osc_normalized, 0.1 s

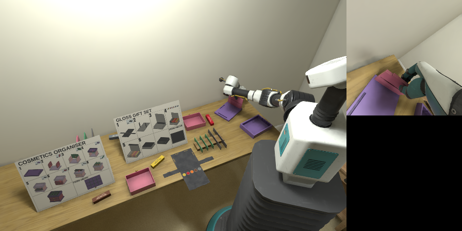R 210 -758 881, -12 5 -99, -52 -86 2, 3, tips 15 38 124, 23 56 125, 6 56 125, -11 43 56, -22 42 51. Base. Camera 332 642 1981, 19 -70 -69, -97 -24 -2

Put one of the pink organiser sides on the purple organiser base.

[0.000, 0.000, -0.003, 0.000, 0.000, 0.000, 1.00, 0.000, 0.000, 0.000, 0.000, 0.000, 0.000, 0.000, 0.000, 0.000, 0.000, 0.000, 0.000, 0.000, 0.000, 0.000, 0.000, 0.000, 0.000]
